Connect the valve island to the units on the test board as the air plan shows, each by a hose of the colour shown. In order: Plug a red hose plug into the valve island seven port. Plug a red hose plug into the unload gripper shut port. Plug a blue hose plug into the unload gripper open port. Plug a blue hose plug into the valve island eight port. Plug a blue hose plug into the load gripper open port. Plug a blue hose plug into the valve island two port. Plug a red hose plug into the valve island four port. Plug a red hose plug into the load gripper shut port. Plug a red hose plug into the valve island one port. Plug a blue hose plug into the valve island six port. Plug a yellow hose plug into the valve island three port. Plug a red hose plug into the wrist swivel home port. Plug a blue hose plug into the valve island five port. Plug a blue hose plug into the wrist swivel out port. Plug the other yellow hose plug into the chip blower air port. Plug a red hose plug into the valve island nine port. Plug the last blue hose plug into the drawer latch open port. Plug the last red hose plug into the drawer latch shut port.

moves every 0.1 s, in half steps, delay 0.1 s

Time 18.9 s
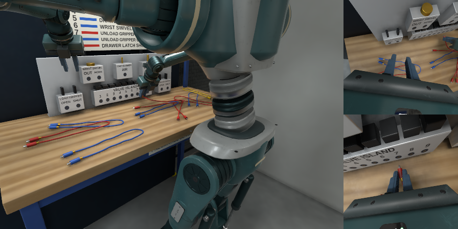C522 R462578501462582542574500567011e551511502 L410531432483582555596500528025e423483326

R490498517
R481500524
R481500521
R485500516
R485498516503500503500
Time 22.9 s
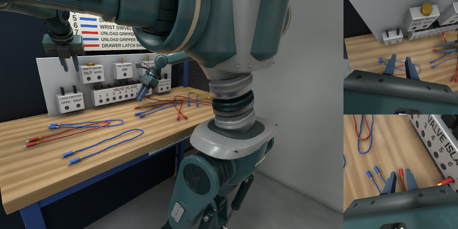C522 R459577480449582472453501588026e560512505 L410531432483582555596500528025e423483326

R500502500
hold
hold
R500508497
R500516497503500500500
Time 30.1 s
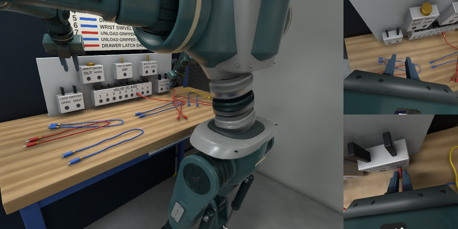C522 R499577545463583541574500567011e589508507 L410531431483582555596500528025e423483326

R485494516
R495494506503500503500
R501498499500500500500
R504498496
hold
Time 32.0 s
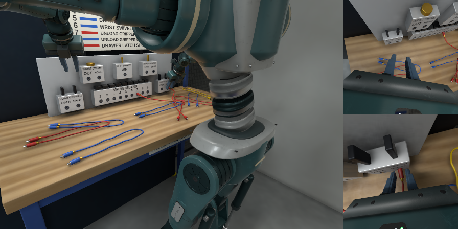C522 R498577545463583541574499567026e589509507 L410531432483582555596500528025e423483326

R503496497500498500500
R507488493500496500500
R511474485500492500500
R512464475499486499500
R505456459494478495500
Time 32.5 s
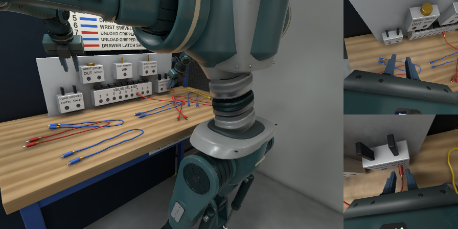C522 R500573543462584539571499570026e591507507 L410531432483582555596500528025e423483326

R496454439491470489500
R485460419489460485500
R474470401486450479500
R465480390488444478500
R458486386492440479500e440488510
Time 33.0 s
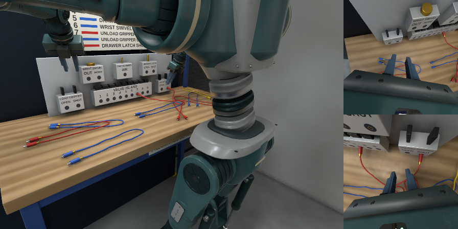C522 R496563523463591517541499591026e592501508 L410531432483582555596500528025e423483326

R453494385495438485500e434492507
R451498388497438492500e435498503
R448506391497440500500
R444510392498440509500
R441516392495442517500
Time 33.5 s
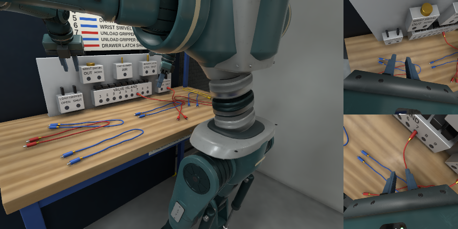C522 R483563492467594495485500599026e576501510 L410531432483582555596500528025e423483326

R441518395491446522500
R446526399490450523500
R450534406487452523500
R459540423485456519500e462540479
R470540443488464513500
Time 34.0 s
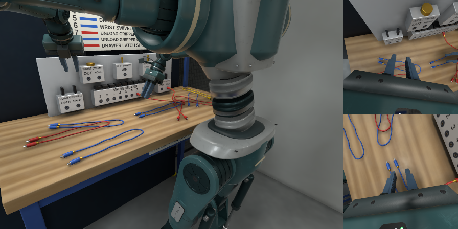C522 R468570465459585468440500580026e563511506 L410531432483582555596500528025e423483326

R483534465493474507500
R491524483497484503500
R496514496500492503500
R499506499500496500500
hold
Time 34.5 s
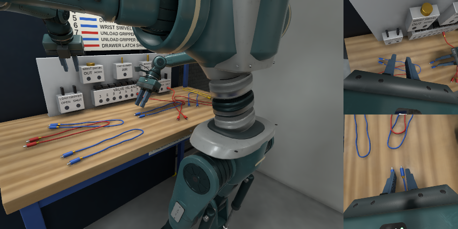C522 R464577458461582458426500568026e557517502 L410531432483582555596500528025e423483326

R500500500500500500500
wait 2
R500502500
R499508499
R497516497
R496526496
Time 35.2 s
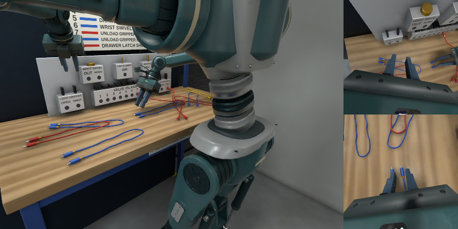C522 R464578458461582457426500567026e557518501 L410531432483582555596500528025e423483326

R496532496501502501500
R496532496
R496526496
R497516497
R499508499
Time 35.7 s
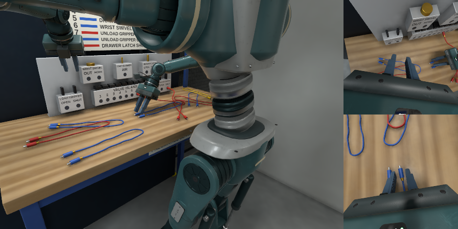C522 R463585457461582458427499568026e555522499 L410531432483582555596500528025e423483326

hold
hold
hold
R500500500500500500474
hold
hold
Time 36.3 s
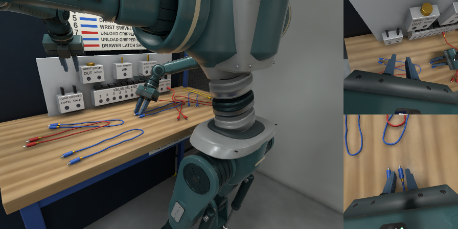C522 R463586457461582458427499568022e555522499 L410531432483582555596500528025e423483326

hold
hold
hold
R500496500500502500500
R501488501500504500500
R506474508501508499500
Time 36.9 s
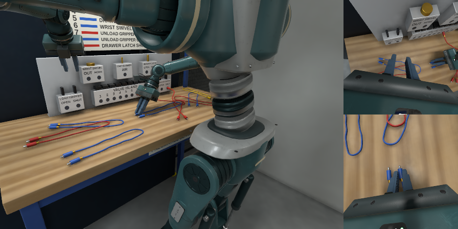C522 R463586457460582458427500568011e555522499 L410531432483582555596500528025e423483326

R509458517503516497500
R518448530507526493500e521458524
R529444548511534488500e528448528
R541448567512542481500e534448528
R554458587512552475500e539450525
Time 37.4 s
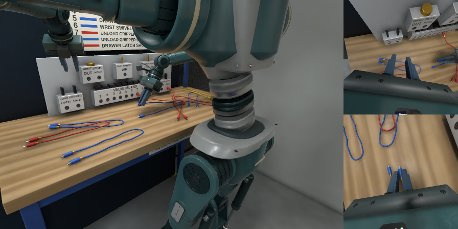C522 R467575463458586471441499581011e560514504 L410531432484582555596500528025e423483326

R561468596512558475500
R566474600507562477500
R564480602502566486500
R560488600501568496500
R554496601503568506500
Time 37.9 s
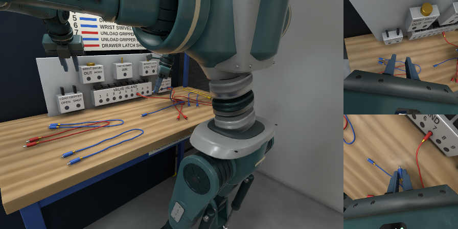C522 R483565489467594498493500600011e574504509 L410531432484582555596500528025e423483326

R549502601504566517500
R542510603507564522500e569502492
R536518600513560525500e555506490
R521530590514554523500
R505540578512544519500
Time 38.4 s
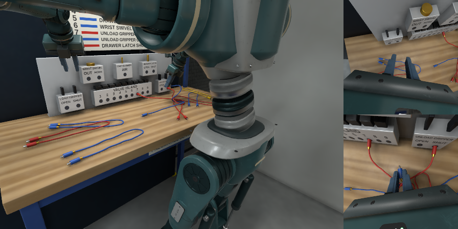C522 R496567517460588525551499586011e592504508 L410531432483582555596500528025e423483326

R492542563509534511500
R482538543504524504500
R479528527501514501500
R484516515
R490506508
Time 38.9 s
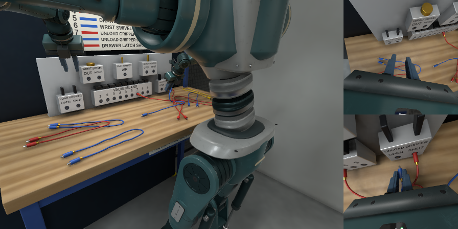C522 R495577532462582542574500567011e588511507 L410531432483582555596500528025e423483326

hold
R499500501
hold
hold
hold
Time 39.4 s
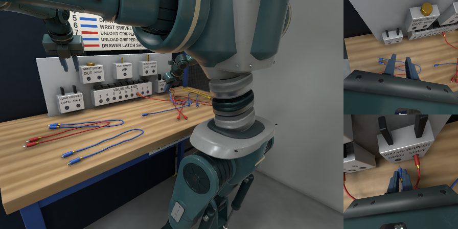C522 R493578533462582542574500567011e587512507 L410531432483582555596500528025e423483326

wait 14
R495498506
R488496513
R485496516500502500500
R485498513
R487498515501500501500
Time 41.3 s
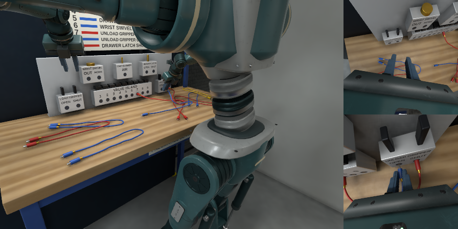C522 R491577536462582543575500567011e585512507 L410531432483582555596500528025e423483326

R487496518504500504500
R483494522
R480494525504500504500
R481494524
hold
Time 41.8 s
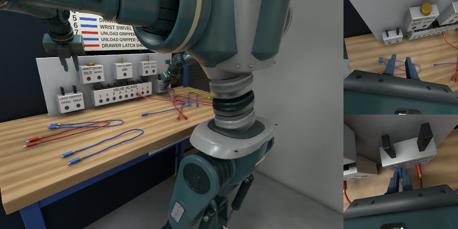C522 R489577537462582543574500567011e583512507 L410531431483582555596500528025e423483326

R495496509503500503500e497492503
R501498499501500501500
R503500497500500500500
R503500497
hold
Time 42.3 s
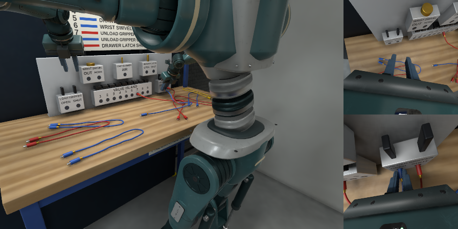C522 R489577538462582543574500567011e583511507 L410531432483582555596500528025e423483326

hold
R503500497499500499515
hold
hold
hold
R500498500
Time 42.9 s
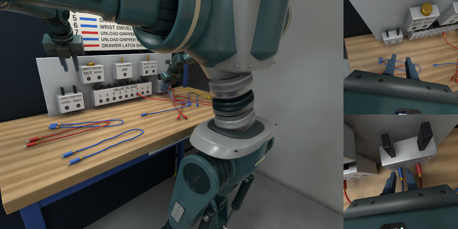C522 R490577537462582542574500567026e583511507 L410531432483582555596500528025e423483326

R503492497500498500500
R507484493500494500500
R512472481499490499500
R513460468497484497500
R509454446494474492500
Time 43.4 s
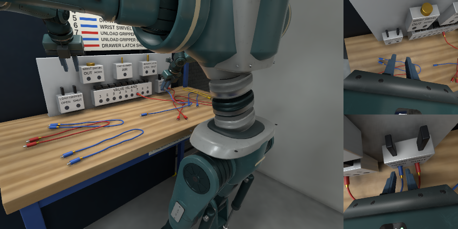C522 R491574535461583540571500570026e585509508 L410531432483582555596500528025e423483326

R505454426489464485500
R498464404485456478500
R492474387485448475500
R484484378489442476500
R478492375493440480500e446488505
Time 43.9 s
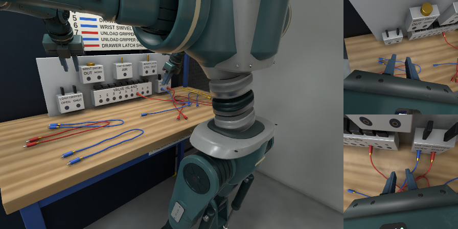C522 R491563513463591518543499590026e586503509 L410531432483582555596500528025e423483326

R471502377495438490500
R466508380499438501500
R462516381498442514500
R458522386495444523500
R458532394493448526500
